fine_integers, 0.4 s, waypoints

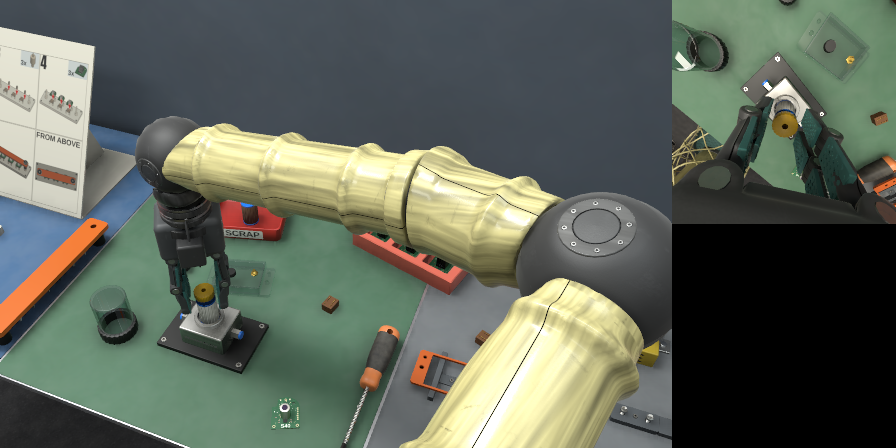R 732 -80 929, -1 1 -100, 31 -95 -1, 37. Camera 156 -339 1613, 72 9 -68, 12 -99 -1
73200,-7982,92861,-30960,-4857,109,3729

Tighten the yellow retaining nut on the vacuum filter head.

73180,-7973,92826,-31364,1174,81,31
